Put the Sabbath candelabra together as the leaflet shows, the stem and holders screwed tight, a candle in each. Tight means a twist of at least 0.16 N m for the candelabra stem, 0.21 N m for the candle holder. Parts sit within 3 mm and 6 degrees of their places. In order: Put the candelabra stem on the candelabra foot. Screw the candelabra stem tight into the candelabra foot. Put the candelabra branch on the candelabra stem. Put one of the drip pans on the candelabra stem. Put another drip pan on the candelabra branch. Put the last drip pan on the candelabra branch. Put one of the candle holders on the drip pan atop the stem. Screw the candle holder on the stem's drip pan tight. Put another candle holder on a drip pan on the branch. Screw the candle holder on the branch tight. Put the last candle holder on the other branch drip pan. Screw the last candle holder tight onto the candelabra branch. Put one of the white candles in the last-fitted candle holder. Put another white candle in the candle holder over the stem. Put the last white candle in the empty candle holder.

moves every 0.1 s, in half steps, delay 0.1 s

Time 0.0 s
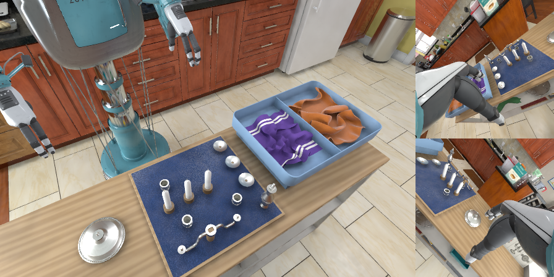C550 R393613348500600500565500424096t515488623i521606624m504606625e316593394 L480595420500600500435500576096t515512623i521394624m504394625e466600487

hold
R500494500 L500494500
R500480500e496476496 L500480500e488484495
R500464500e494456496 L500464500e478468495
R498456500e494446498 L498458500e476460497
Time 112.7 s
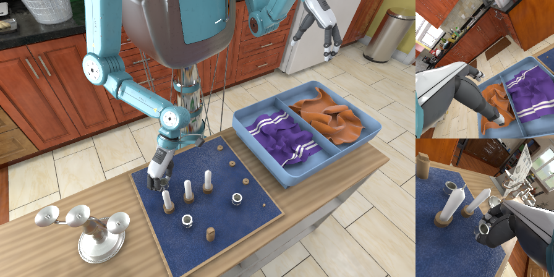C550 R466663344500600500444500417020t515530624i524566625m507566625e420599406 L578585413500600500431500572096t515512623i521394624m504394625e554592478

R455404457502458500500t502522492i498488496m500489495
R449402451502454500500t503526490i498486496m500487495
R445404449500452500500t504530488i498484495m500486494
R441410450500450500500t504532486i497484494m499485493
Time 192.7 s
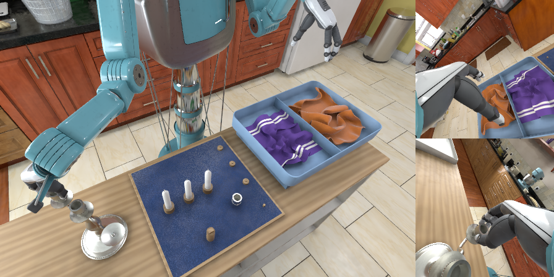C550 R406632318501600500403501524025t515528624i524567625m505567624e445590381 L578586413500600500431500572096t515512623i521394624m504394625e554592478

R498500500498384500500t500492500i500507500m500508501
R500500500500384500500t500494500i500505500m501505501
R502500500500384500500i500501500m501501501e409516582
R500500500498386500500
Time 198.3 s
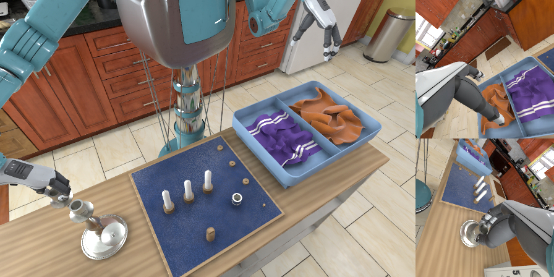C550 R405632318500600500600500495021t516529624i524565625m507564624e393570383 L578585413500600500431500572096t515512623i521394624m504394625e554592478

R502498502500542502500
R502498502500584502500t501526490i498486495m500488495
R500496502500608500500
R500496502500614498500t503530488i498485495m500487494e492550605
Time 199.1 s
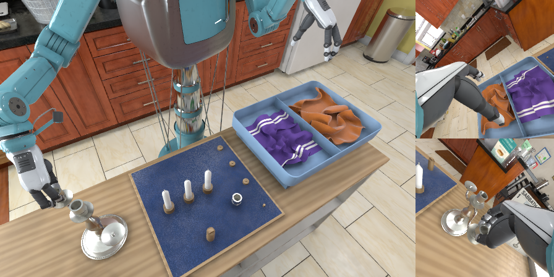C550 R406632318500600501530501405020t515529624i525564625m505565625e391585410 L578585413500600500431500572096t515512623i521394624m504394625e554592478

R500496500498616500500
R502496500498616500500t504530488i497485495m500485493
R502496500500616502500
R502496500500616502500t504528489i497486495m500485494
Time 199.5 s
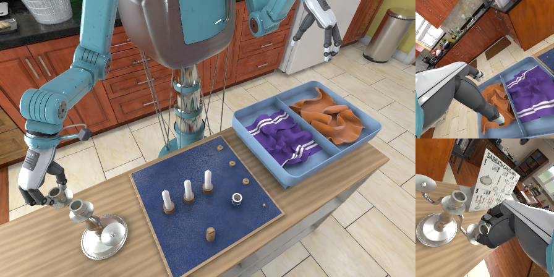C550 R406632318501600500450500414020t515529624i525564625m506564625e411597412 L578585413500600500431500572096t515512623i521394624m504394625e554592478

R502498500500614502500
R502498500502614502500t504527490m499486494e587484416
R502498500502614502500t503526490i497487495
R502498500502614502500t502521493i498489497m500489496
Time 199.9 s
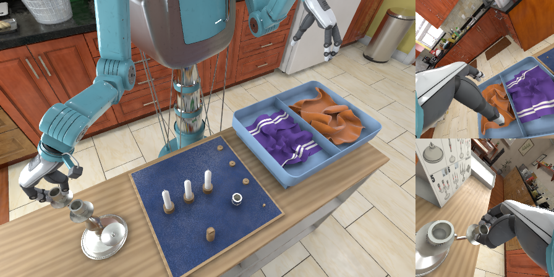C550 R406632318501600500402501479020t516529624i524564625m506564625e433599398 L578585413500600500431500572096t515512623i521394624m504394625e554592478

R502498500502614502500t501508498i499496499m500496499
R502498500502606502500t500499500i501500500m501500500e538428403
R504498502500532500500t500499500i500501500m500501500
R504498502500446500500t500499500i500502500m500502500
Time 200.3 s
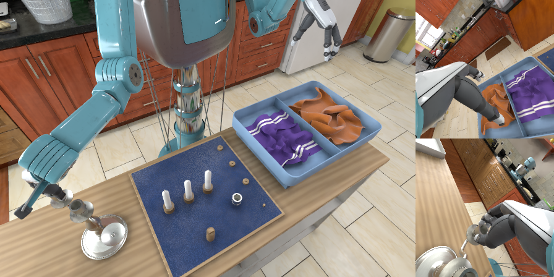C550 R406632318500600500414500550023t516527624i524565625m506566625e443587378 L578585413500600500431500572096t515512623i521394624m504394625e554592478

R502498504500398500500t500498500i500502500m500502500
R502498502500386502500t500495500i500504500m500505500
R500500500500386502500t499494500i500507500m500506500e436544596
R500502500502388500500
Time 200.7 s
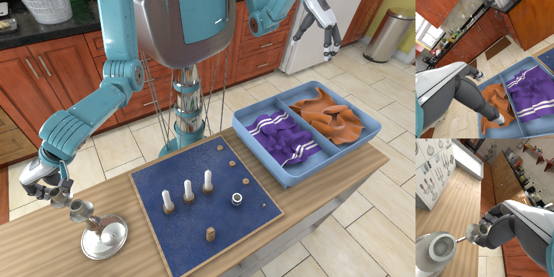C550 R406632318500600500400500492028t516525624i524568625m506568625e440596393 L578585414500600500431500572096t515512623i521394624m504394625e554592478

R498500500502386498500i499503500
R498498500500386498500i499500500e394498569
R498498500498388498500
R498500500500388498500i500499500
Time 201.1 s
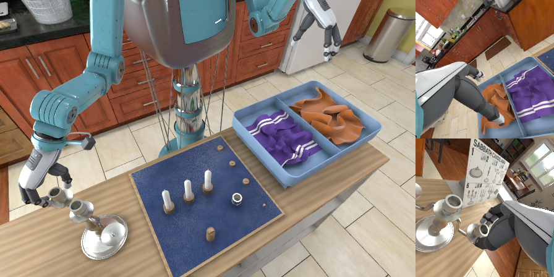C550 R406632319499600501448500415038t515521624i524573626m506573625e422600409 L578585413500600500431500572096t515512623i521394624m504394625e554592478

R496500498500388498500
R496500498500388498500
R496500498500388498500e410432470
R496500496500388498500t500502500i500497500m500498500
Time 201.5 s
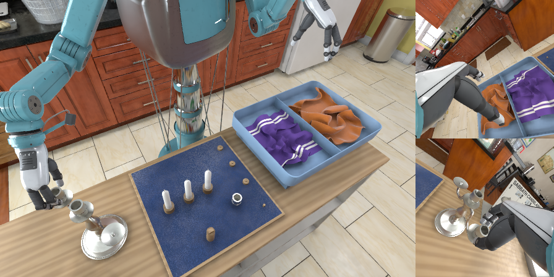C550 R406632319498600501527501404037t515521624i524573626m506573625e397590413 L578585413500600500431500572096t515512623i521394624m504394625e554592478

R496500496502388496500t500507500i500492500m500492500e465442422
R496498496502386498500t500510500i500494500m500490500
R500498494500386498500t500504500i500494500m500495500
R500496496500398498500t500503500i500495500
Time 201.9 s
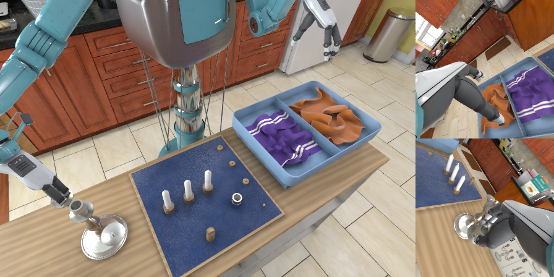C550 R406633319499600500589501455024t515527624i524566626m506566626e389578399 L578585413500600500431500572096t515512623i521394624m504394625e554592478

R498496496500470498500t500512496i499493498m500494497
R498496498502556500500t502528490i498487495m500487494
R498498502502602500500t504540481i497481492m499481491
R498496502500614500500i497481492m499483492e492548603
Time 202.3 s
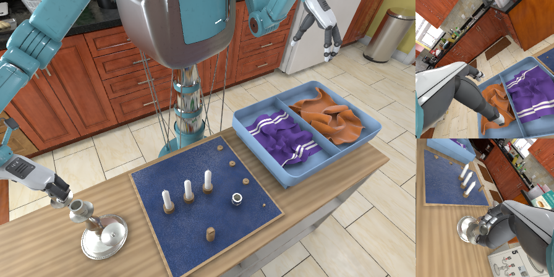C550 R405633318499600501590501457020t514528624i524564625m506563624e389574392 L578586413500600500431500572096t515512623i521394624m504394625e554592478

R500496502498616500500t506538482i497480492m499481491
R500496500498614500500t506537483e531552572
R500496500500614500500t506535485i497481493m499482492
R502496500500616500500t506532487i496483494m499484493e586568525
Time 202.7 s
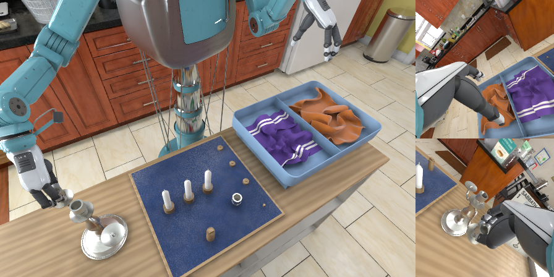C550 R405633319500600501530501405019t514529624i525563625m506563625e391584411 L578585413500600500431500572096t515512623i521394624m504394625e554592478

R502496500498616500500t505528489i497485494m499486494
R502496500500616502500t504524491i497486495m501488495
R502496498500614502500t503521493i498487496m501489496
R502496498500614502500t502520494m500490496
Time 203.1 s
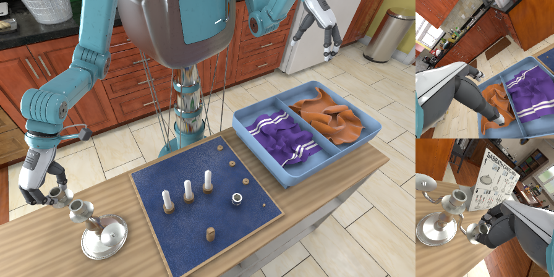C550 R406633319501600500450500414020t516529624i525564625m506563625e411597413 L578585413500600500431500572096t515512623i521394624m504394625e554592478

R502498498500616502500i497488496
R504498498502616502500t502520493e591486412
R504498498502616500500
R502498498502614500500t502517495i498490497m500492497
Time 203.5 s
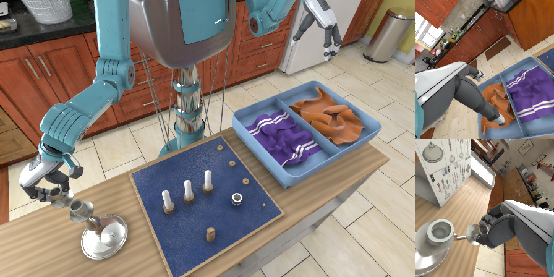C550 R406633318501600500402500479020t516529624i524564625m505563625e432599399 L578585413500600500431500572096t515512623i521394624m504394625e554592478

R502496498502614502500t501507499i500496499m500497499
R502496498502604502500t500499500i500501500m500501500e538428401
R504496498502532502500t500499500m500501500
R504498500500446500500t501499500i500502500m500502500
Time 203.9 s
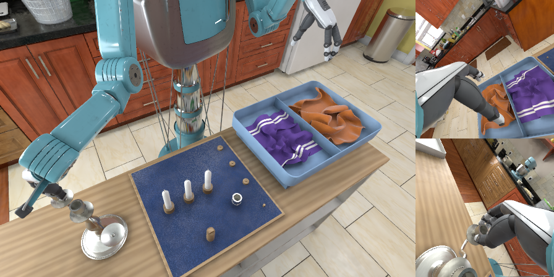C550 R406632318500600499413501550023t515527624i524565625m505565625e443587378 L578585413500600500431500572096t515512623i521394624m504394625e554592478

R502498502500398500500t500498500i500502500m500501500
R502498500500388500500t500495500i500505500m500504500
R500498498500386502500t499494500i500507500m501508500e436544594
R498500500500386500500i500505500
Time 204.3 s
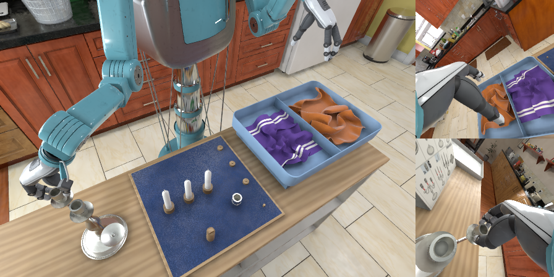C550 R406632318500600500400500492028t516525624i524568626m505567625e440596392 L578585414500600500431500572096t515512623i521394624m504394625e554592478

R498500502500386500500i500502500m501504500
R498500500500388500500e396496567
R498500498500388498500m500499500
R496500498500388498500
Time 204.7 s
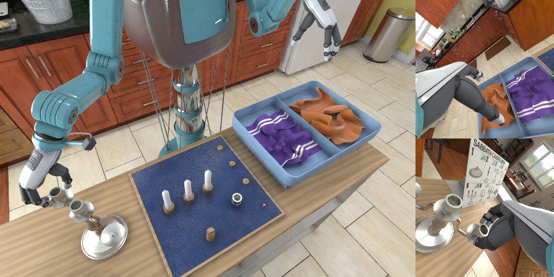C550 R406632319499600500448500415038t515521624i524573626m506574625e421600409 L578585413500600500431500572096t515512623i521394624m504394625e554592478

R496498500500388498500
R496498500500388498500
R496498498502388496500e412430467
R496500496502388498500t500502500i500497500m500498500
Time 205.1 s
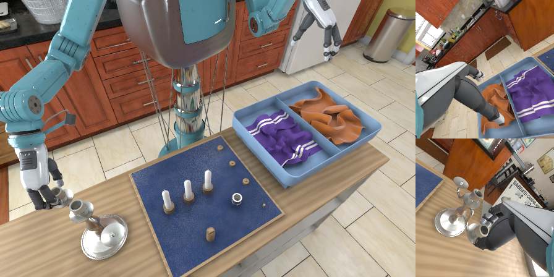C550 R406632319499600500517500401038t515520624i524573626m506573625e397590413 L578585413500600500431500572096t515512623i521394624m504394625e554592478

R498498494500388498500t500508500i500494500m500492500
R498498496500386498500t500511500m500490500
R500498496502386498500t500505500i500494500m500495500
R500496494502392498500t500499500
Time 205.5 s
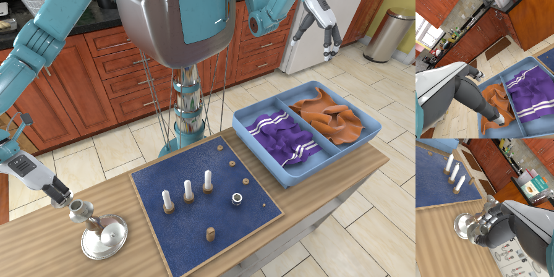C550 R406633319499600500589501455024t515527625i524567626m506565626e388577399 L578585413500600500431500572096t515512623i521394624m504394625e554592478

R498494496500428498500t500513496i499493498m500495497
Rt502529489i498487495m500487494
Rt503536485i497484494m500484493
Rt503528489i498487495m500488495
